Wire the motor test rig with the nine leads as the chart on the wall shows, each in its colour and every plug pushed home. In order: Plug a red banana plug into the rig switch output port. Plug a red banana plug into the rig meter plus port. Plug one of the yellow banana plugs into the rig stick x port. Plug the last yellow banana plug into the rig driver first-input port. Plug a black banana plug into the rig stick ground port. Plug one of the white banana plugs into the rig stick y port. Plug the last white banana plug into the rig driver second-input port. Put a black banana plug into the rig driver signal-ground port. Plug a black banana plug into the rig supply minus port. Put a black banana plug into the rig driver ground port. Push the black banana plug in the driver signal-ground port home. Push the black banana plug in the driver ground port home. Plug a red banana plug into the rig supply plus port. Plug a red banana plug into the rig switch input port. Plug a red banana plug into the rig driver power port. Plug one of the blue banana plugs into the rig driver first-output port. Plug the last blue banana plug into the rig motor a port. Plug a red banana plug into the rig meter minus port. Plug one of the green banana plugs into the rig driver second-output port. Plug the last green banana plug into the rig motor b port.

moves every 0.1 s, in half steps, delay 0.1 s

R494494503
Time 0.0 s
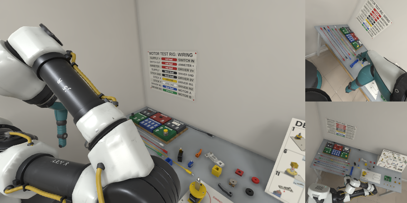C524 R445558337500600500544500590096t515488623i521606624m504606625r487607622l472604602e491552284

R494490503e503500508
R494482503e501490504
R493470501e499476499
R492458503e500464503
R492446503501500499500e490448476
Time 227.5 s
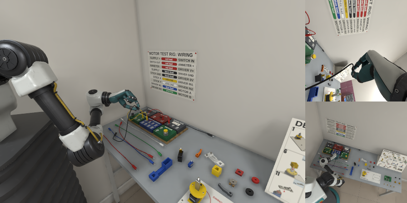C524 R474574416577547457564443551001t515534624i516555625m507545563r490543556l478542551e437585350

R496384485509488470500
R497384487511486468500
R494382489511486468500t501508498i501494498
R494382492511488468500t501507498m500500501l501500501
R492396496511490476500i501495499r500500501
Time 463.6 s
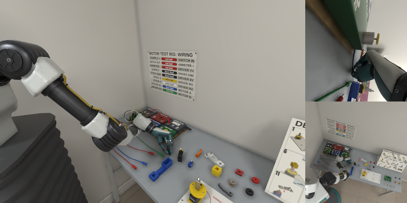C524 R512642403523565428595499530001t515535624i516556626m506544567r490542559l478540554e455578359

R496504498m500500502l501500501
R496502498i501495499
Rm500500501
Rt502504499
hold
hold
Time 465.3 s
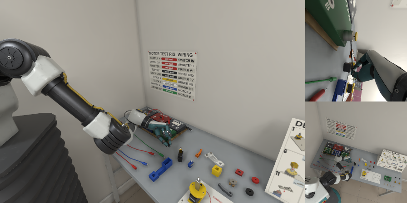C524 R511626403539558428591488539000t516535624i516555626m506545563r490543556l478542551e459575352

R465420479496474471500
R454420472496472471500
R448420466496472471500
R441422464497472472500
R438420466498470474500t499507498
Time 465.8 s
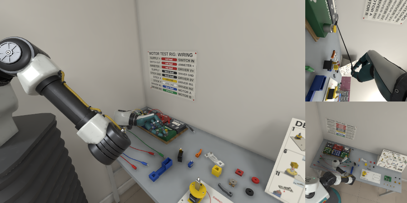C524 R501605397569542441572467561000t517539623i517551625m506545563r490543556l478541551e462569333

R437414472500470473500i501494498
R438408476501472474500t498501501i500500501m500499511r500497510l501498509
R438404483504474475500
R440402489505478476500t499503501
R442400498509482478500m500500503l500500502
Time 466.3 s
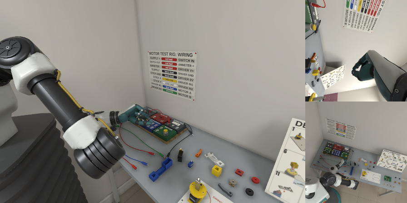C524 R489585391587528458550454574000t515539624i517552626m506543571r490540563l479539558e461564321

R449406505510488483500t500505498i501494498m499500500l500500499
R468440506507494490500t500506498i501493498m500500497r500500497l500500497
Rt500505498i501494498
R495496504m501500497r500500497l501500497
R497498502m500500497r500501498l500501498
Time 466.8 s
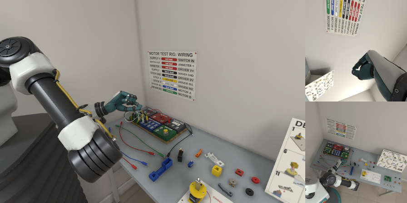C524 R480568392593520468537445575000t515540625i517551626m506544571r490540563l478539557e460563319

Rr500501498
R496488501499498496500t500503499i500497499m500500499r500501499
R494470502497494490500t500496500i499505501m500500502r500500502l501500501
R502468503494490485500t500487500i499515501m500500505r500499503l501499503
R521496505489486481500t500485500i498520501m500500505r500499503
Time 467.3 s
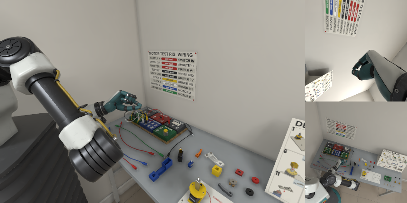C524 R480566392594517470534444576000t515539624i517552626m506544569r490541562l478540556e462562319

R536530506490486490500i499514499r500500502l500499503
R542556506497494510500i499506499r500500502
R539564509506502528500
R532564509512508536500
R529560509513510535500
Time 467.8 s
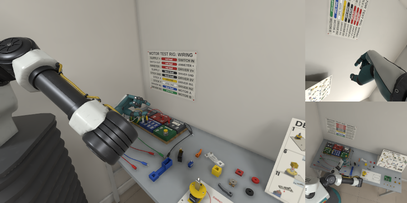C524 R488573393596516476529447580017t515525624i515569626m506544574r490540566l479539560e471552320

R529560509513514535500
R532558509513516535500
R532556509513518535500
R529554509512520533500
R527550510511522529500
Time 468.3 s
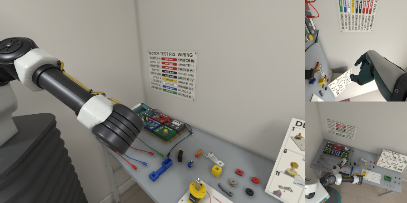C524 R496589394583546469553451569017t515524624i515569626m506544574r490540566l479539560e475549326

R524548509510524527500
R524544509509528526500
R522540509509530526500
R519534509507532522500
R518530507505534521500
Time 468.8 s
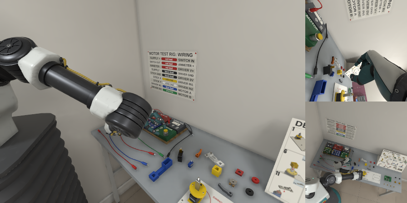C524 R502602395562567458577461550017t515524624i515569626m506544574r490540566l479539560e481546335

R515528507504534519500
R515524507506534518500
R512522506506536518500
R512518506505536516500
R509518506503536518500
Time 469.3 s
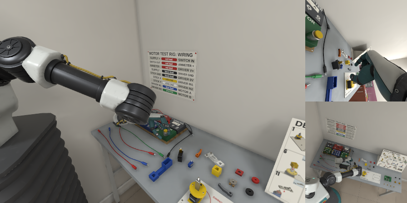C524 R506610396536577447593473524017t515524624i515569626m506544574r490540566l479539560e484543345

R508516504503536518500
R508512504503536515500
R508512501505536514500
R508514501505536514500
R510516500507536512500
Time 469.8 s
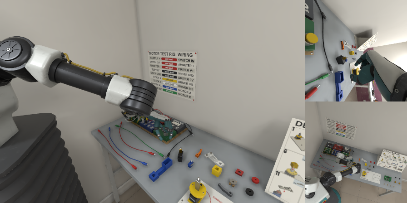C524 R508615396505582444599487490017t515524624i515569626m506544574r490540566l479539560e485541354

R510522500508536514500
R509528498509532513500
R506538498513524511500
R500536497512514506500
R498520497507506502500
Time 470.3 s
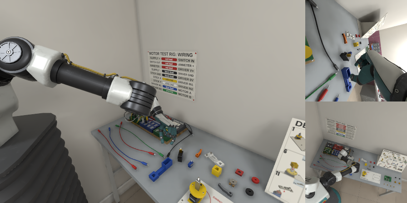C524 R509622396484585451594498465017t515524624i515569626m506544574r490540566l479539560e484544356

hold
hold
hold
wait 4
R499494498
hold
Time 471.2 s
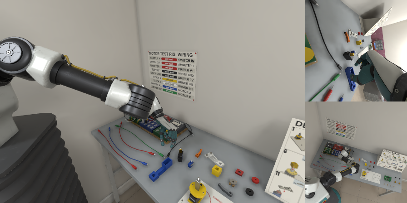C524 R509625396481587454593500463017t515524624i515569626m506544574r490540566l479539560e483546355

hold
hold
R503510508490500503500
R507524512479500508500
R502538513469502512500
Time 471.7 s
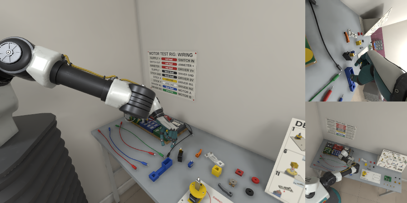C524 R511626397480585451593500463017t515524624i515569626m506544574r490540566l479539560e477556357

R502536513469500512500
R497530512474498509500
R495514506485498503500
hold
hold
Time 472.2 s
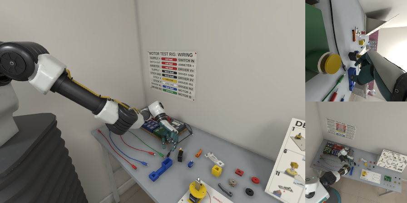C524 R511633399474572436593500463017t515524624i515569626m506544574r490540566l479539560e463570371

R498496497500500500500
hold
hold
R497510500t500506500i500494500
R497524500500502500500
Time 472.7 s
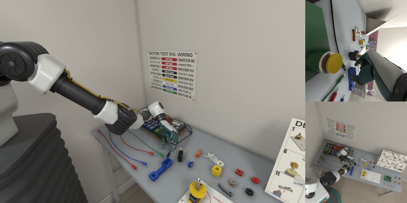C524 R511633399474572436593500463017t515524624i515569626m506544574r490540566l479539560e463570371

R496534498i500494500
R497532500t500505500i501494500
R497530500i501494500
R499524498t500504500i501494500
R497516500t500505500i501494500
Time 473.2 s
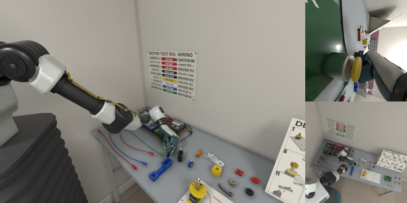C524 R511641399473572436592500462004t515533625i516559626m506544574r490540566l479539560e457573379

R497508500t500505500i501494500
R494508499t501503499i501497499
R496508498t501507498i501493497m500500498r500500498l500500498
R496504498t502509497i502491496m500500497r500500497l501500497
R494500499m500500497
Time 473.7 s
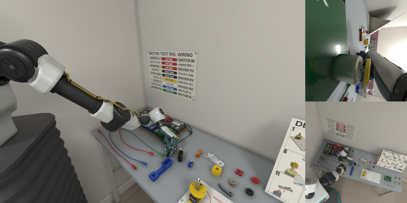C524 R511642399474572435592499462001t515534625i516557626m506544574r490540566l479539559e456572381

Rt502509497i502489497m500500497r500500497l501501497
Rm500500497r500500497
R494500499m500500497l500500498
Rm500500497r500500497l500500498
hold
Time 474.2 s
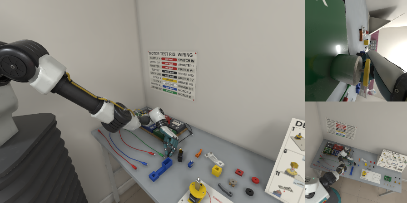C524 R511642398474572435592499462000t515535624i516556626m506544568r490540560l479540554e457573379

Rt501509498m500500497r500501497l500501498
hold
R494502499t501506498i501492497m500500497l500501499
R494506499t501505498i501493497m500501499r499502500
Rt501505499i501493498m500500501
R494508499t501505499i501494498m500500502r500501502l500500501
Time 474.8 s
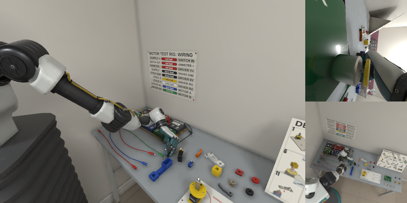C524 R511642398474572435592499462001t515535624i516556626m507544564r490541557l478541552e457573380

Rm500499503l500499502
Ri501495499r500499502
Rt502504499m500500502r500499502l501499502
hold
Rm500500502
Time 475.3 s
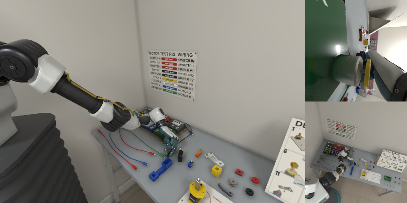C524 R511642398474572435592499462001t515534625i516556626m507544568r490541560l478540554e456572381

Ri501496499r500500501l500500501
hold
Rt501508498i501493498
Rt501509497i501492497m500500498r500500498l500501499
Rm500500497l501501498
R494506499t502508498m500500497r500500497
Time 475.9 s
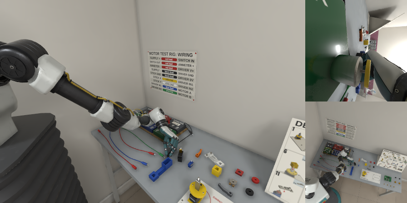C524 R511642398474571435592499462000t515534624i516556626m507544568r490541561l478540555e456572381

Rm500500497r500501498l500501498
hold
hold
R496500501
R497494500
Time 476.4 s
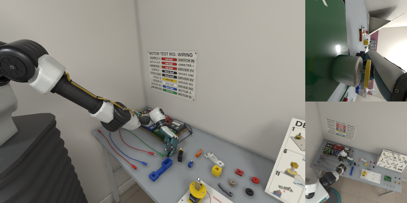C524 R511642398474572435592499462000t515534625i516556626m507544565r490542558l478541553e456572381

R497490500
R497486500
R497478500t501506498i501494498m500501500
R498472497i501495498m500500501l501499501
R496460495m500500502r500500501
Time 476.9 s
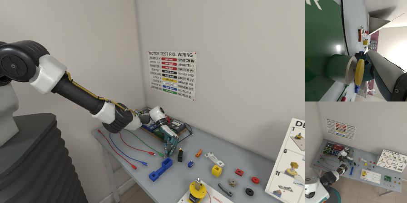C524 R511640399473572436592500462001t515534624i516556626m507544565r490542558l478541553e458572378

R492452493
R491446492t501505499m500500502r500499502l500500501
R490454490
R492470493
Rt501507498i501493498
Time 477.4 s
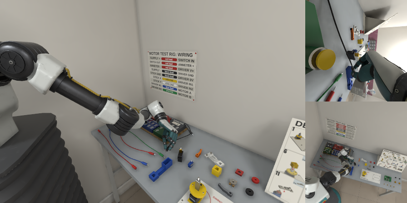C524 R510630397474572436593500462001t516534625i516556626m507544568r490541560l478540554e466568368

Rt501506499i501494499
hold
hold
R496492501498486504500
R492486503495472506500
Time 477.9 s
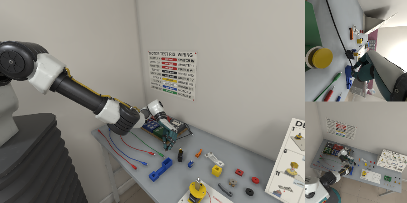C524 R510629397474571435593501464001t516534625i516556626m507544568r490541560l478540555e467567367

R491482502493462508500
R490482503495462506500
R488482501495460504500
R488480501494460499500
R487480499495462494500
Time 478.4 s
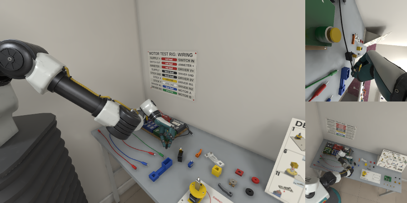C524 R509626397492568427600504493001t516534625i516556626m507544568r490541560l478540555e468567360

R486478501497464490500
R484478499499464486500
R483476497500464483500
R484474495500466480500
R482472496503468478500
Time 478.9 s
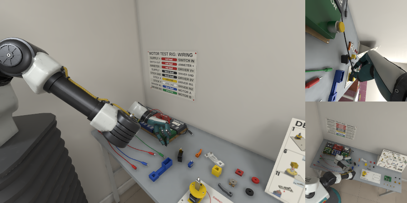C524 R507621397522565428597493524001t516534625i516556626m507544568r490541560l478540555e469566350

R482470496505470476500
R479466495508470474500
R477460492510474473500t500505498
R474454492510476470500t500506498
R470448490509478468500i501493497
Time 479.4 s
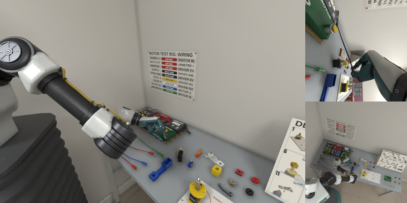C524 R504613396552561441584471545001t516534625i516556626m507544568r490541560l478540555e467566338

R466444488508478470500t500507498i501492497m500500499r500501499
R464438484506476468500t500508498m500500498r500501498l500500499
R461434484505474469500i501495498l500500498
R457428482505474469500t500504499m500500498r499500498l500501498
R453424483509474471500t500502501i500500501m499499508r500498507l501499506
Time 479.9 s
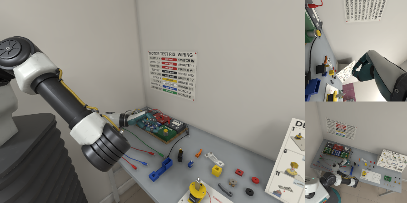C524 R496598393577548458563449558000t516539624i517551624m507544566r490542559l478541553e464565327

R451418484513474473500l501498507
R452416488514476475500t500503501m500500507
R451416494515476477500t500503499i500498499
R453420497516480478500t500508498i501493498m500501498r500501499l500501499
R470448500511486487500t500507498m500500497r500500497l500500497
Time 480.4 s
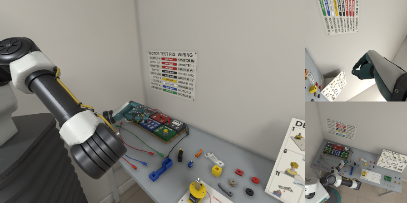C524 R486578391592533481538431562000t515540625i517552625m506543574r490540566l479539560e464558317

R486476501t500505498i501495498m500500497
R497496502i501494498m500500497r500500497l500500497
Rt501506498m500500497
R497498502r500501498l500501499
Rl500501499
R496484501498498494500t500502499i500499500r500501500l500501500
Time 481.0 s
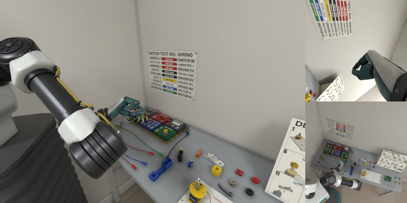C524 R483573391594530485533428561000t515540624i517551626m506544569r490541561l479539556e465556315

R495464504497496485500t500493500i499508501m500500503r500500502l500500502
R502460509494492475500t500485500i499517500m500500505r499501503l500500503
R513474518489490468500t500484500i499517500m500500505r499500503l500500502
R533500528489492471500t500489500i499512499m500500502l500500502
R550520540491494477500m500500501r500500502
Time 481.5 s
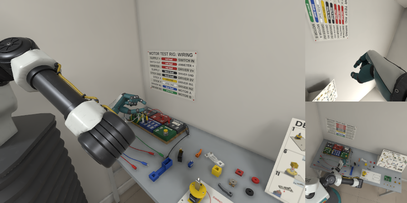C524 R484567392598516489519427565011t515528625i516565626m506543573r490541564l478540558e471550318

R560534548501498494500r500499501
R558540549512504513500r500499501l501499501
R553540545520508527500
R547538540522510533500
R544536540522510533500
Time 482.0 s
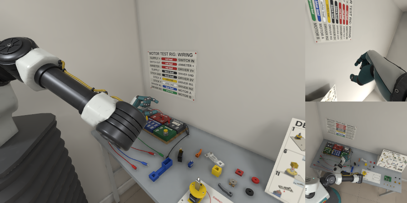C524 R500576403598518489521424561019t515523624i515570625m506543574r490540566l479539560e476550330

R544536540522512533500t500501500
R546536538522512533500
R546536538522512533500
R547534540522512533500
R546534538521514532500
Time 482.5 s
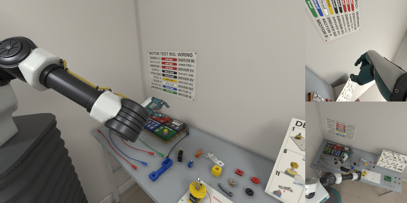C524 R510586411589544486546423545018t515524624i515570625m506543574r490540566l479539560e478551337

R547534537521514532500
R546536536521512532500
R545534534522512531500
R545532534522512531500
R544532532522514531500
